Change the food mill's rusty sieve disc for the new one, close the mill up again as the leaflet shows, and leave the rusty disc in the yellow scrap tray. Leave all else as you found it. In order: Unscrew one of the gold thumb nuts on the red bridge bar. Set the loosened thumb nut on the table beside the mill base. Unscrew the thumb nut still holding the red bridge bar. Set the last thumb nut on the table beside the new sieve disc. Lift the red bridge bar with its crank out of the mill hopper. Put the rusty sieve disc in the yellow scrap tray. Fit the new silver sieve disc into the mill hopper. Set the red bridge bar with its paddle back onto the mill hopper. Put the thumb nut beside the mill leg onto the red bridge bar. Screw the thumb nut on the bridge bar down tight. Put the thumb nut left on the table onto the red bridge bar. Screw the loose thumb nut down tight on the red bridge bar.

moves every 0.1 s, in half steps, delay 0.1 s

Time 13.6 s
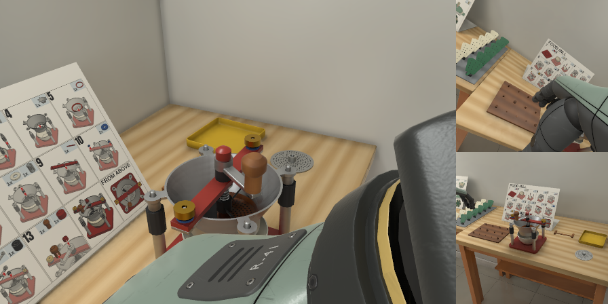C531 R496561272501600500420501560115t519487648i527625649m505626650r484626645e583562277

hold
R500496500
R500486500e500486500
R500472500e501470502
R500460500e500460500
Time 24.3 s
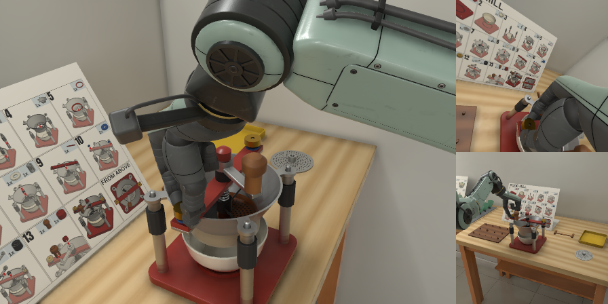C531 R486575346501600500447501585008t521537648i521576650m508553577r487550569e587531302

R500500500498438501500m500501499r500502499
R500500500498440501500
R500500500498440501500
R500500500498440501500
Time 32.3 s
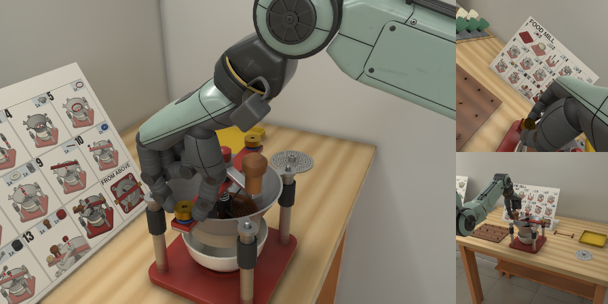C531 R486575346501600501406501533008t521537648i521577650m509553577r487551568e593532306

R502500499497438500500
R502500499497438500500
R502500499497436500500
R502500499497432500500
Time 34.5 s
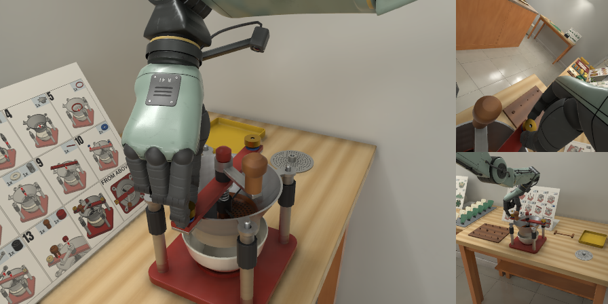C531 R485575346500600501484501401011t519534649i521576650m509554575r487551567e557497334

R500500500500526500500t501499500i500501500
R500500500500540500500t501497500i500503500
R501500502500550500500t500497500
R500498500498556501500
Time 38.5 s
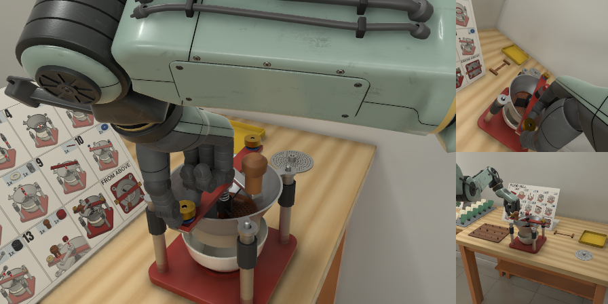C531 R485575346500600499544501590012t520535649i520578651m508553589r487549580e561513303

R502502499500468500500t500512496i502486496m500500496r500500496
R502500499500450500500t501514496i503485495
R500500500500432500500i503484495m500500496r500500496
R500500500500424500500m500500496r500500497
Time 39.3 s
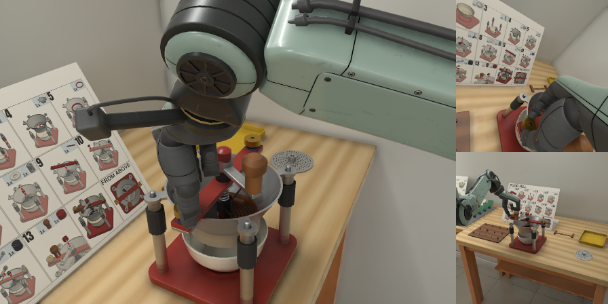C531 R486575346501600499464501593009t520536648i521577650m508553581r487549572e584529301

R502500499500434503500
R502500499500438503500t500513497m500500497r500501497
R502500499498440501500m500501498
R500500500497440500500
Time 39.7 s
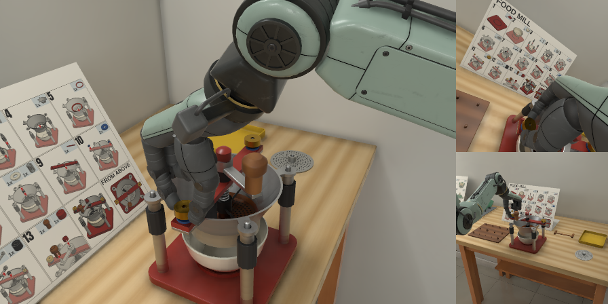C531 R486575346501600500423500564009t520537648i521577650m508553577r487550569e592532304

R500502500497440500500
R500502500498440501500
R502500499498438501500
R502500499497438500500
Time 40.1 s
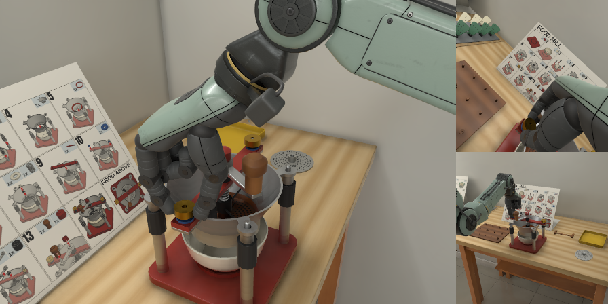C531 R486575346501600500403501523010t520537648i521577650m508554576r487551568e593532308

R500502500499436498500
R500500500500434500500
R500500500498432501500
R500500500499430498500
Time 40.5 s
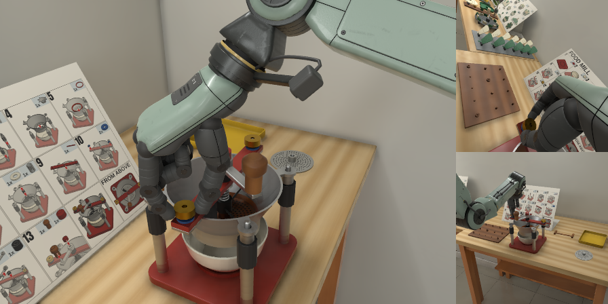C531 R486575346501600501403501474010t519537648i521577650m508554576r487551568e587528316

R500500500499428498500
R499500498499426498500
R500500500499430498500
R500500500500440500500
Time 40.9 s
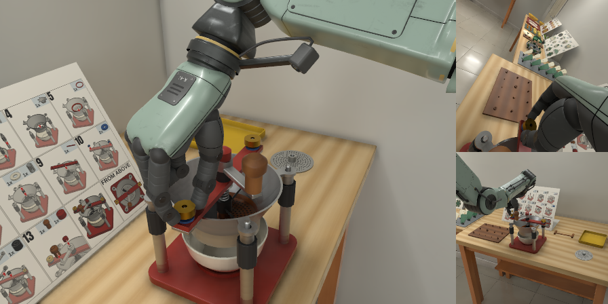C531 R486575346500600501432501427010t519536648i521576650m508554576r487551568e575518326

R499500498500448500500
R499500498499452498500
R500500500499458498500
R499500498500462500500
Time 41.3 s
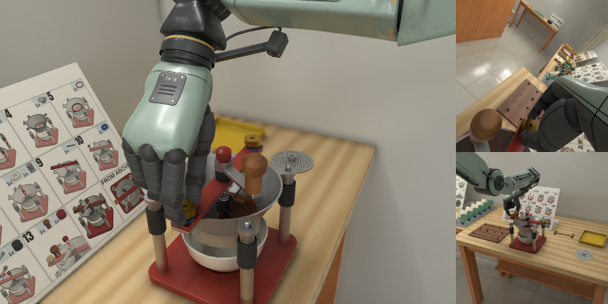C531 R485575346500600500468500405010t520536648i521576650m508554576r487551568e562504333

R500500497500472500500t501512497i501488497r499501499
R502500499502486499500t501510497i501490497
Rt501512497i502489497
Rt501514496i502487496
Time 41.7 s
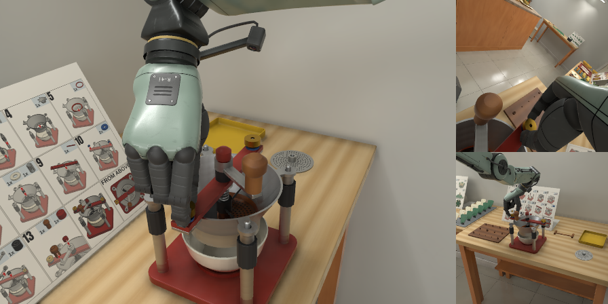C531 R485575346500600500489500401010t520536648i521576650m508554576r486552567e555493335

hold
Rt500508498i501493498
R502500499500502500500t500501500i500499500
R500500497500504500500t500499500i500501500
R499500498500506500500
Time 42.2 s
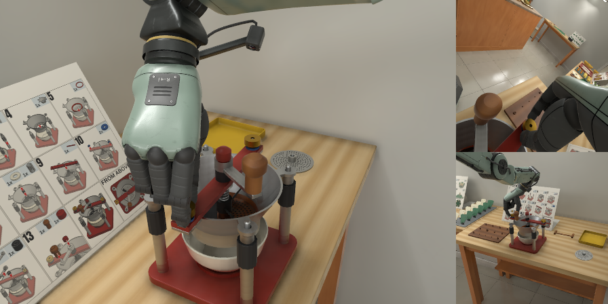C531 R485575346500600501489501401011t520535649i521576650m508554576r486552567e555494335

R500500500500514500500t501500500i500501500
R500500500500528500500t501500500i500502500
R500500500498540501500t500497500i499504500
R501500502498548501500t500496500
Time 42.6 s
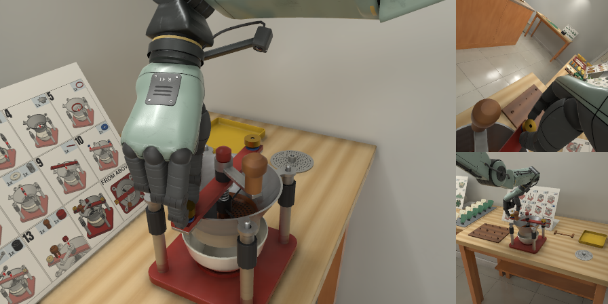C531 R485574346501600501477501403014t520533649i521577650m508554576r486552567e559500333

R502500499500554500500t500497500m500500501r500499501
R500500500500560500500t500499500i500501500m500499506r500498506
R500502500501568502500i500501500m500500507r501497509
R500502500501574502500i500501500m500498506r501498509
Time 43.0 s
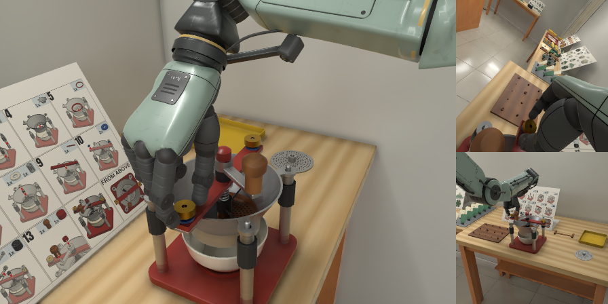C531 R486574346501600500440501420018t520530649i520581650m508554578r486551569e572515328

R500500500500574500500m500500503r501499506
R500500500501572502500m500500503r500500504
R500500500501570502500m500500503
R500502500501568502500m500500503
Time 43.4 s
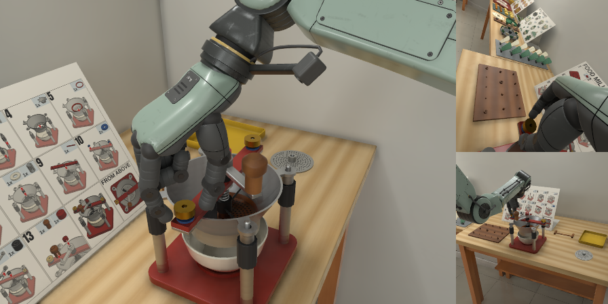C531 R486574346501600500406501465019t520530649i520582650m508553584r487548578e585526318

R499500498501566502500m500500503
R500500500502564499500
R500500500502562499500m499500503
R499502498503560500500
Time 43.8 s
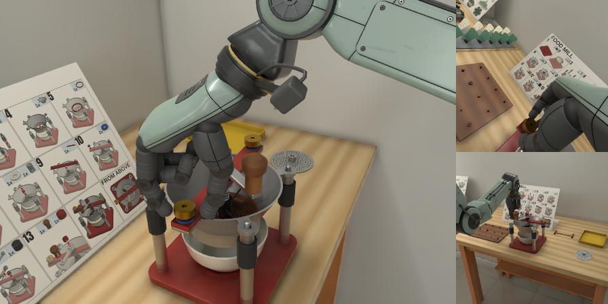C531 R486574346501600499401501515019t520530649i520582650m508552588r487549579e592531310

R497500500503560500500m500500501
R497500500502560499500
R500500500502560499500
R500500500502560499500
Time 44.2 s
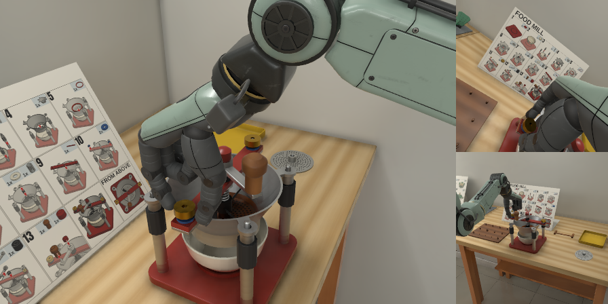C531 R486574346500600498419501558018t520530649i520582650m508552589r487549579e593532304

R497500500502564499500
R497500500502568499500
R499502498503570497500
R499500498503574497500
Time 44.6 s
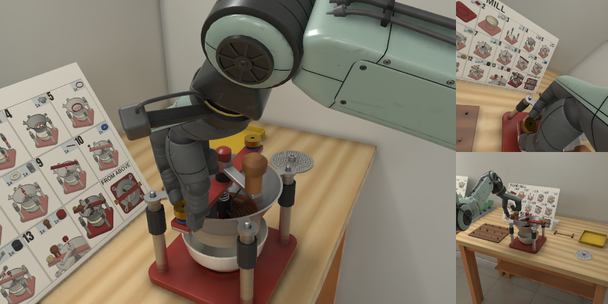C531 R486575346499600498456501590018t520530649i520582650m508552589r487549579e586530302

R499498498500576497500
R498498501500578497500
R498500501500574497500
R500498500500562497500
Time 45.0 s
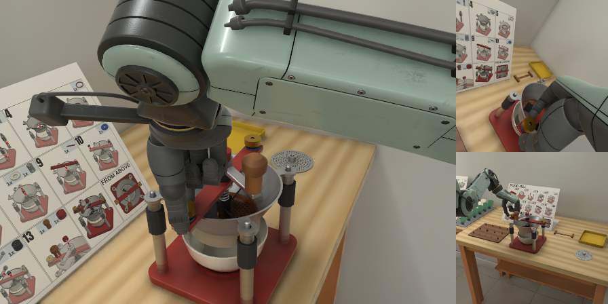C531 R486575345499600499513501599018t520530649i520582650m508552589r487549579e571522301

R499496498500546497500
R500496500500522497500
hold
hold
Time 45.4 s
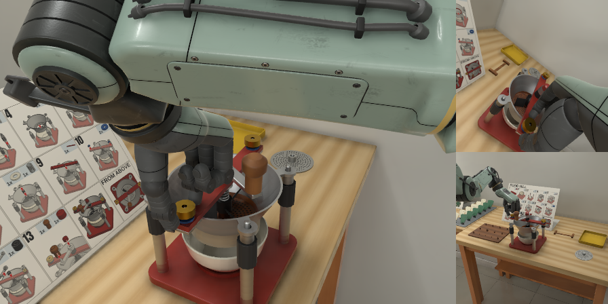C531 R485575345499600500546500589018t520530649i520582650m508552589r487549579e560513303

hold
Rt499503500i500497500
Rt499505500i500495500
R498500501498498501500t499505500
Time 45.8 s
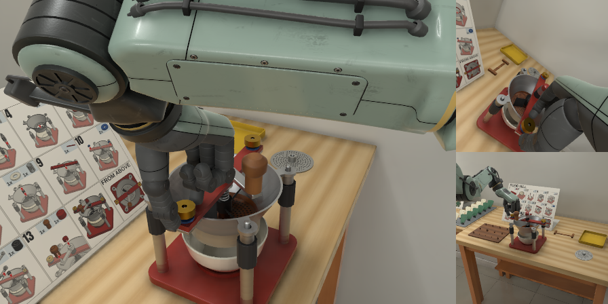C531 R485574345500600500546500589018t520530649i520582650m508552589r487549579e560513303

Rt500505500i501495500
R500500500500496500500t500504500i500499500
R500500500500490500500t500501500
R500500500500474500500t501505498i501494498m500500499
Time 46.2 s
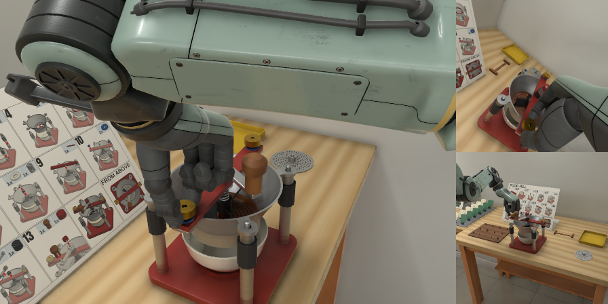C531 R485574346500600499544501590011t519535649i521578650m508552589r487549579e560513303

R500500500500458500500t501510497i502487497m500500496r500500497
R502500499500442500500t501515495i503483495
R500500500501428502500t501514496m500500496r500500496
R500500500501422502500m500500496r500500497
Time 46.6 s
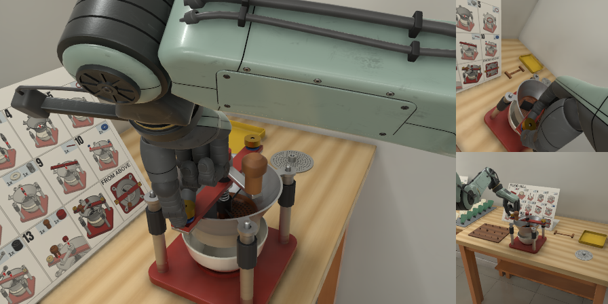C531 R485574346501600499515501599009t520537648i521577650m508553586r487549577e570521301

R502500499500422503500m500500496r500500497
R502500499498428501500m500500496r500500497
R502500499498432501500m500500496r500501497
R502500499500434503500
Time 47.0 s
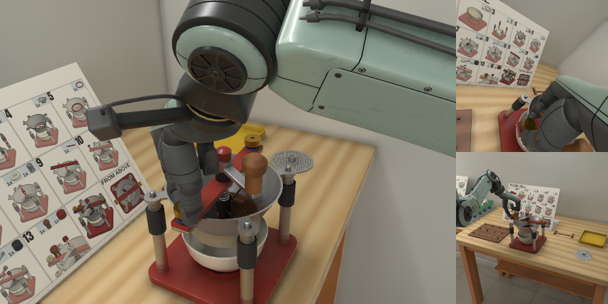C531 R486574346501600499458501591008t519537648i521576650m508553581r487549573e585529302

R502500499500436503500m500500497r500501497
R502500499498438501500
R500500500498438501500m500501498r500501497
R500502500498438501500
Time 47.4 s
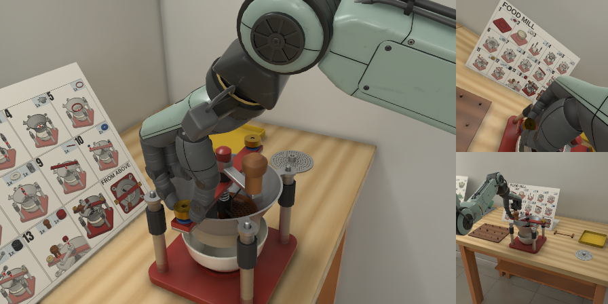C531 R486574346501600500420501560008t519537648i521576650m508553578r487550570e592532304

R502500499497440500500
R500500497497440500500
R499502498498438501500m500500499r500501499
R502500499498436501500
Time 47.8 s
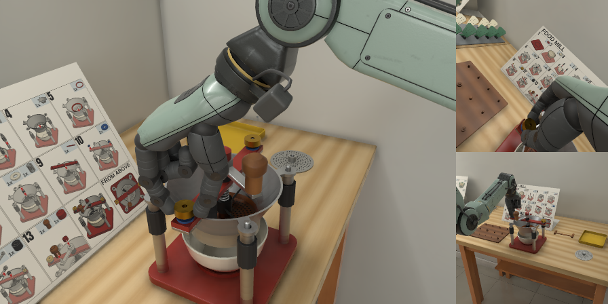C531 R486574346501600500401501517009t519537648i521576650m508554576r487551568e592532309

R502500499499434498500
R502502499499432498500
R500502500499430498500t504514497
R500502500499430498500
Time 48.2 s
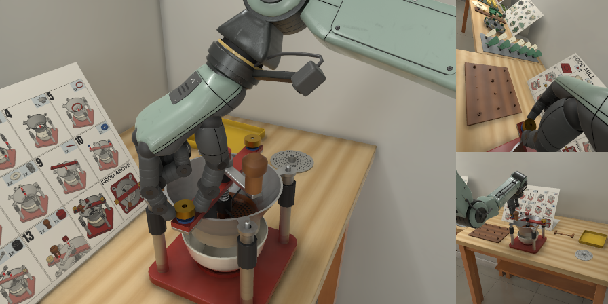C531 R485574346500600501406501466009t518537648i521576650m508554576r487552567e586527317

R502502499499428498500
R502502499499428498500
R500502500499434498500
R502500499500442500500
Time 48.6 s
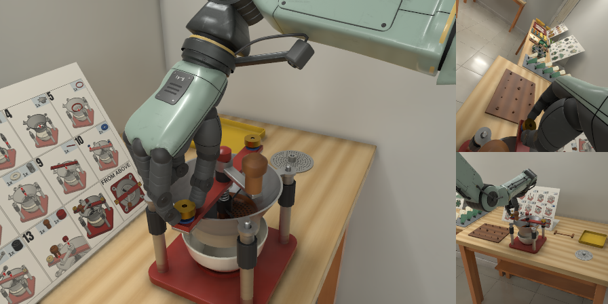C531 R485574346501600501438501422009t519537649i521576650m508554576r487552567e573516327

R502500499500446500500
R502502499499452498500
R500502500499460498500
R502500499500470500500
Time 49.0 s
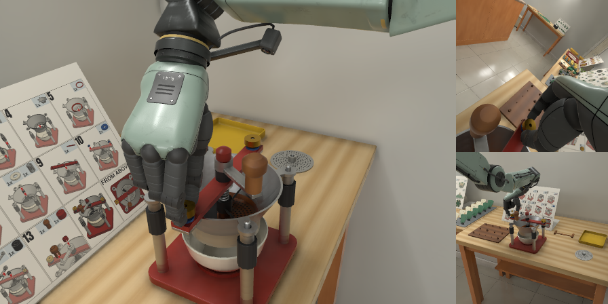C531 R485574346500600501475501403009t519537649i521576650m508554576r487552567e560501333

hold
hold
Ri501487496
hold
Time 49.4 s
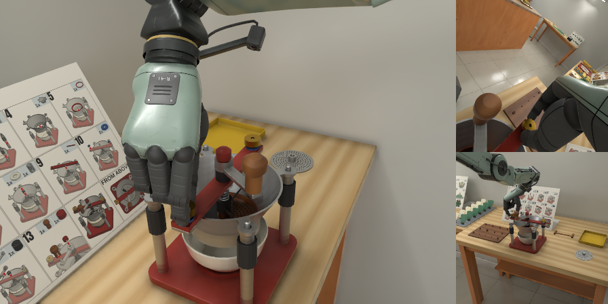C531 R485574346500600501488501401009t519536649i521575650m508554576r487552567e555494335

Rt502508498i501493498
Rt500501500i500499500
R502502499500502500500t500499500i501500500
R502502499500506500500i500501500
R500500500500516500500t501500500i500501500
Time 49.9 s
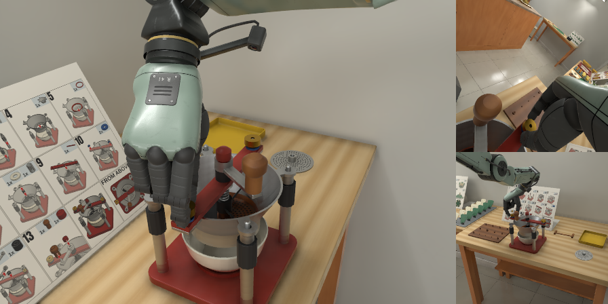C531 R485574346500600501487501401012t519534649i521576650m508554576r487552567e555495335

R500500500500530500500t501500500i500501500
R500500500500542500500t501496500i500504500
R500500500500550500500i500503500
R500500500500554500500t500496500m500499502r500499502
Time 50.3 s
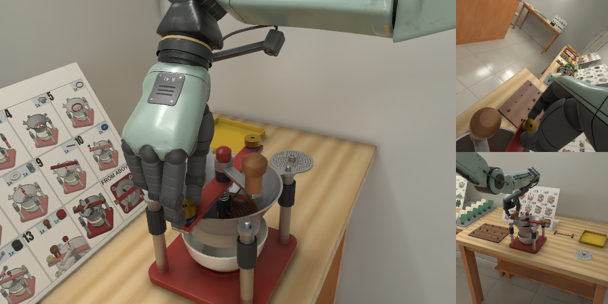C531 R485575346501600501463501407015t519532649i521579650m508554576r487552567e563505332

R500500500500560500500i499501500m500499507r500498506
R499500498501566502500t500500499i499502500m500500508r500497508
R502502499501570502500m500500507r500498508
R502502499500572503500m499500506r500499506
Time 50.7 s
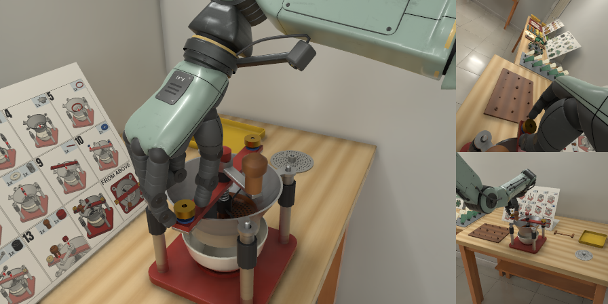C531 R485574346501600500424501435018t519530649i520582650m508553583r487549574e576519325

R500500500500572503500m499499504r500500504
R500500500500570500500m500500503
R498500501502568499500t500500501m500500503
R497500500503566500500r500500501
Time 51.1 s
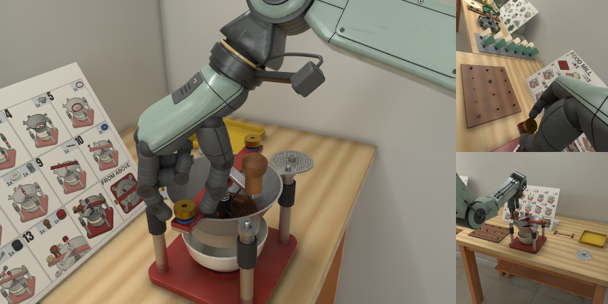C531 R486574346501600499401501485018t520530648i520583650m508552588r487548579e588528315

R499500498503562500500
R500502500503562500500
R500502500503562500500
R499500498501560502500
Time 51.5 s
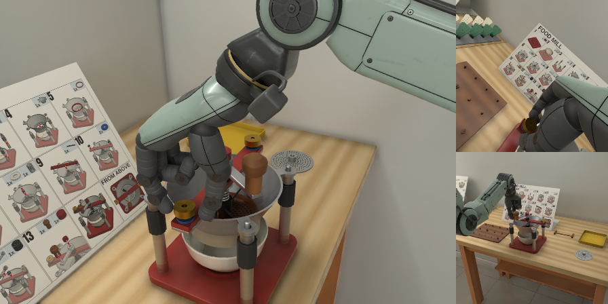C531 R486575346501600499406501533018t519530649i520583650m508552589r487548580e593532308

R499500498502560499500
R498502501502562499500
R497500500502562499500
R499500498502564499500
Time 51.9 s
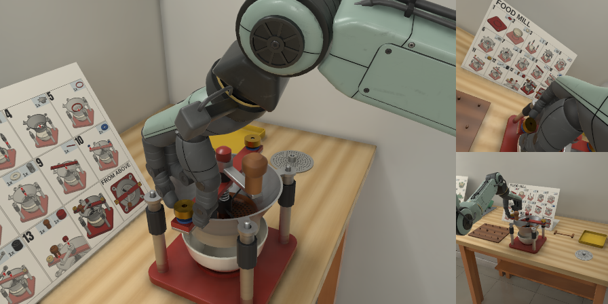C531 R486575346500600498431501573018t519530649i520583650m508552589r487548580e592532303

R500500500502568499500
R500500500500570497500
R497498500500572497500
R497500500502576496500
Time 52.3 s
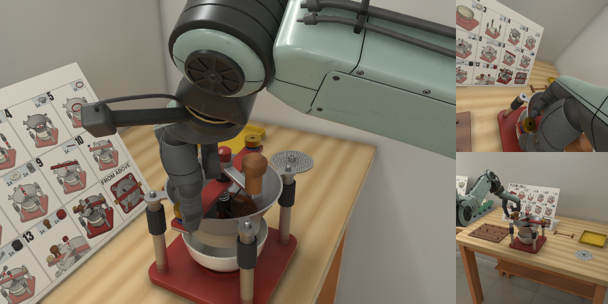C531 R486575345499600498477501597018t519530649i520583650m508552589r487548580e583529301

R498500501502580496500
R500498500500574497500
R500498500500560497500
R500498500500542497500
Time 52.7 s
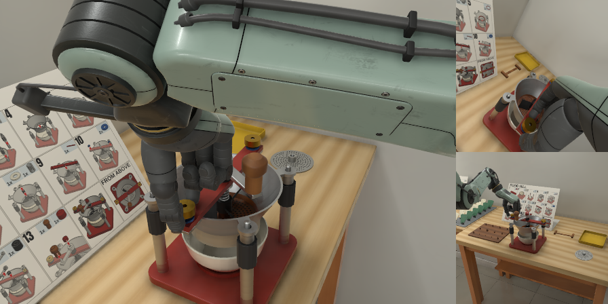C531 R485575346498600499533501594018t519530649i520583650m508552589r487548580e567519302

R500496500500520497500
hold
hold
hold
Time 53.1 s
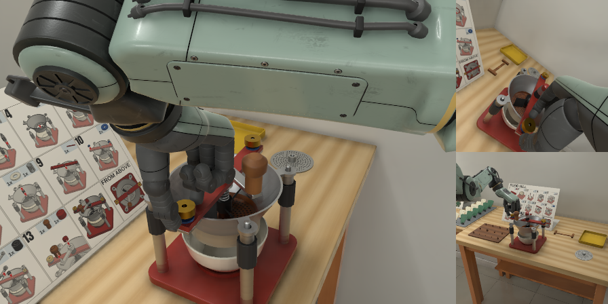C531 R485574346500600500546500589018t519530649i520583650m508552589r487548580e560513303

Rt500504500i500497500
R500500500498498501500t500506500i500496500
Rt500506500i500496500
R500502500500498500500t500505500i501495500
R500502500500496500500t500502500i501495500
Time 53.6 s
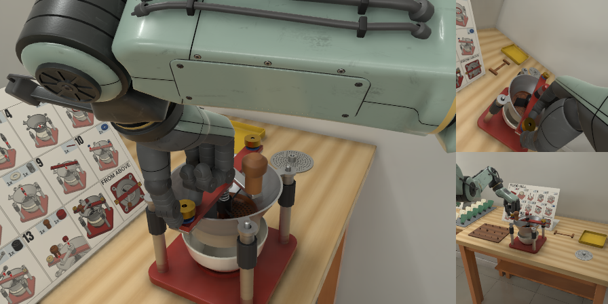C531 R485574345499600499545501589011t520535649i520579650m508552589r487548580e561513303

R500500500500490500500i500499500
R500500500500476500500t500507498i500494498m500500499r500500499
R500500500500458500500t501513496i501489497m500500496r500500496
R500500500500440500500t501516495i502485496
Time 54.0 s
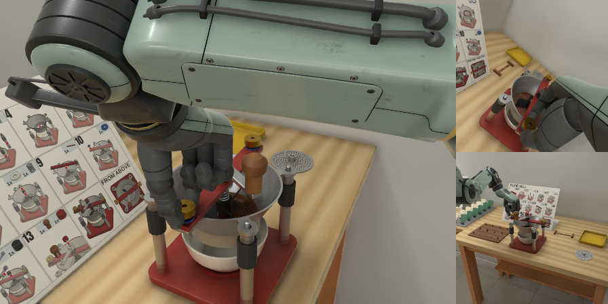C531 R485575345500600499536501593009t520537649i521578650m508552589r487548580e563516302

R501500502500426500500m500500496r500500496
R501500502501424502500i503485496m500500496r500500497
R500500503500426503500m500500496r500500497
R498500501498428501500m500500496r500500497
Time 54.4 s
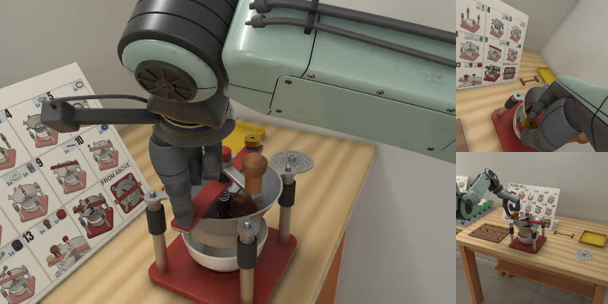C531 R486575346501600499485501599007t520538649i521577650m508552584r487549575e578526301

R500500500498430501500m500500496r500501497
R500500500500432503500
R499500498500436503500t501515496m500500496r500501497
R499500498498438501500
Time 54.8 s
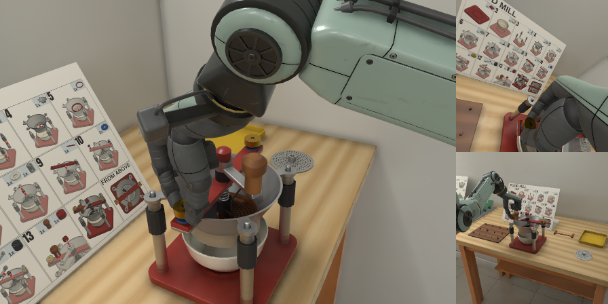C531 R486575346501600499436501577007t520538649i522576650m508552579r487549571e590532303

R500500500500438500500
R500500500500440500500m500502499r500501498
R500500500498440501500
R500500500498438501500
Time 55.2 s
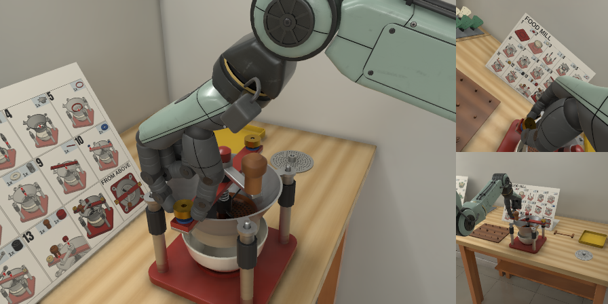C531 R486574346501600500408501539007t519538649i522577650m508553576r487550568e593532306

R500500500498438501500
R499500498499438498500
R500500497499434498500
R500500497498430501500t503515496i501486496r500501500
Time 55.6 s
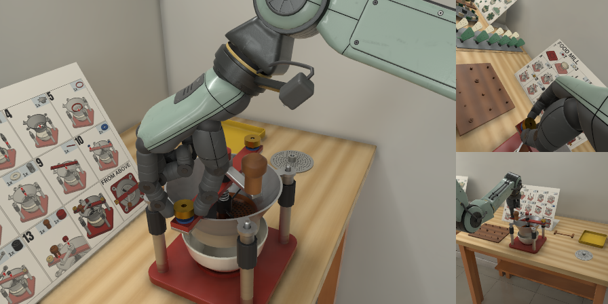C531 R486574346501600500400501492008t519538649i522577650m508554576r487551567e590530313

R500500497498428501500
R502500499499426498500
R502500499499426498500
R500498497499430498500
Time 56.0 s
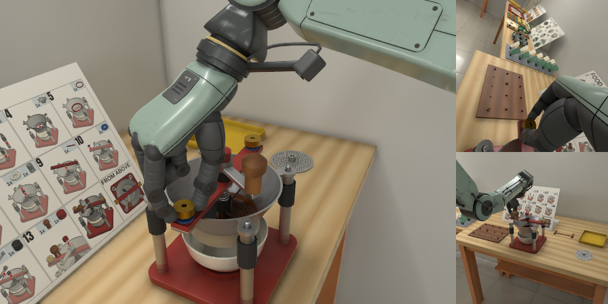C531 R485574346500600501420501441008t520538649i521577650m508554576r487552567e579522323

R500498497499436498500
R502500499500440500500
R503500497500444500500
R502498496502460499500
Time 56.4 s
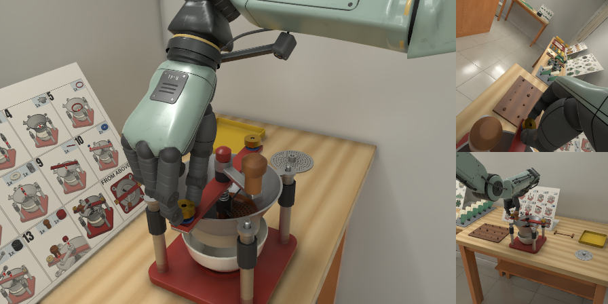C531 R485574347500600500459500409008t520538649i521576650m508554576r487552567e566508331

R502498496502482499500
hold
R503500497
hold
